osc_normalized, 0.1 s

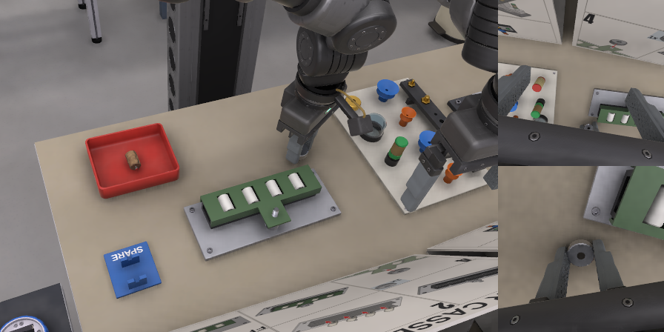R 415 -30 17, 0 0 -100, 54 -84 0, 28. L 631 44 178, 0 0 -100, 0 -100 0, 110. Camera 856 -351 635, -54 29 -79, 33 94 12

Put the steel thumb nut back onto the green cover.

[0.001, 0.000, 0.081, 0.000, 0.000, 0.000, 1.00, 0.000, 0.000, 0.000, 0.000, 0.000, 0.000, -1.00]
